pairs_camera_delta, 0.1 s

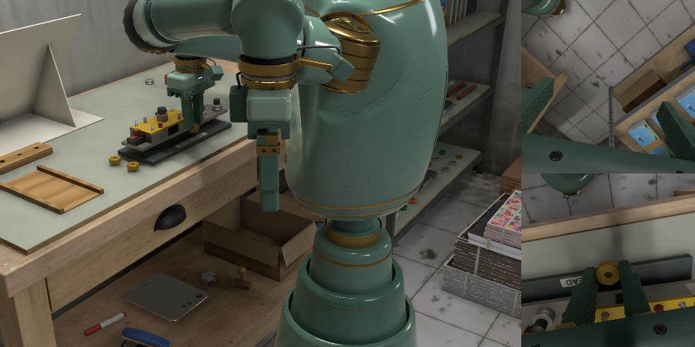R -149 -115 1509, 1 90 44, -54 38 -75, 24. L 11 5 824, 1 90 43, -2 43 -90, 110. Base. Camera 638, -1 -90 -43

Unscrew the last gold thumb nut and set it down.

R: position x=+3 y=+33 z=+7 rotation rx=-0.3 ry=+16.6 rz=+8.2 grip=-11 | L: position x=+0 y=+0 z=+0 | base forward=+0 left=+0 turn_left=+0.0
